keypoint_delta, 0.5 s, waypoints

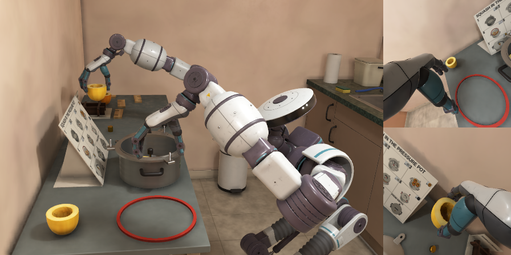R -461 488 1869, 0 100 1, -92 0 -38, 88, tips 22 3 153, 35 112 155, 9 112 154. L -81 482 1094, 0 100 0, 98 0 18, 108, tips 21 6 153, 34 -122 155, 9 -123 154. Base. Camera 762, 1 34 94, 100 -4 0

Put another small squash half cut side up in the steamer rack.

R566449414482500502518500496t501534498i498481499m500484498 L501500500499500500499499500t500500499i500499500m500500500
